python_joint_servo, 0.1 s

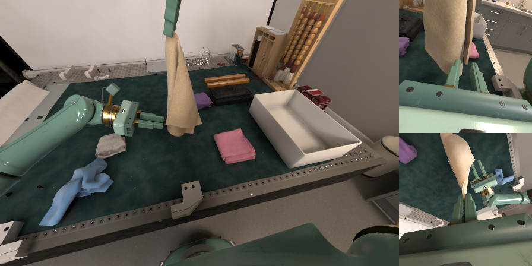R joints 140 16 -104 66 -78 103 -50, 550 -36 1212, 9 33 -94, -93 37 4, 3. L joints 70 40 -63 92 148 -67 -50, 512 42 972, -12 -94 -32, -99 13 0, 21. Torso joints 259. Base. Camera 175 -17 1289, 63 -15 -76, -22 -97 0
right.servo_j([2.447, 0.272, -1.819, 1.143, -1.364, 1.793, -0.873])
right.gripper.move(0.003)
left.servo_j([1.224, 0.700, -1.093, 1.613, 2.583, -1.169, -0.879])
left.gripper.move(0.021)
torso.move(0.259)
base.move(0.000, 0.000, 0.000)

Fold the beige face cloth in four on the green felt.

right.servo_j([2.447, 0.272, -1.819, 1.143, -1.364, 1.793, -0.875])
right.gripper.move(0.000)
left.servo_j([1.223, 0.691, -1.099, 1.623, 2.565, -1.149, -0.875])
